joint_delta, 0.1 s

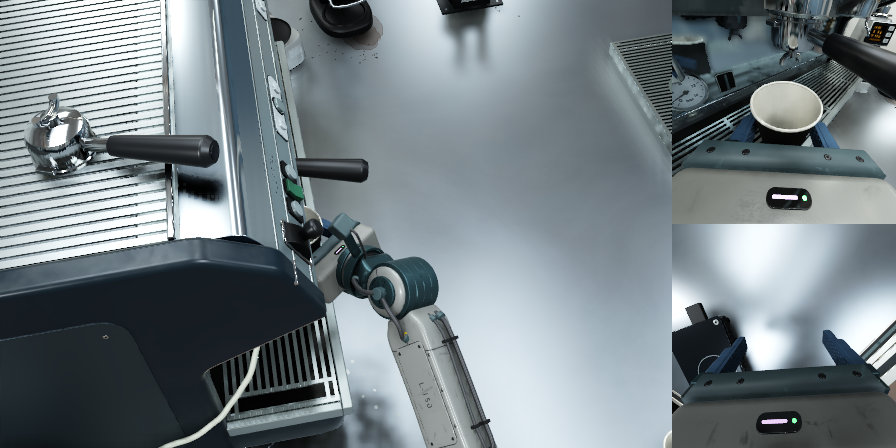R joints 44 6 74 20 -110 145, 722 -246 63, 12 24 -96, 64 -76 -11, 110. L joints 45 28 71 -14 -53 -147, 818 627 233, 74 61 -30, 64 -77 0, 66. Torso joints 796. Camera 124 610 1106, 63 -4 -77, -16 -98 -8

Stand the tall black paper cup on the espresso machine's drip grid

R500500499500501500500 L539491421486547498499
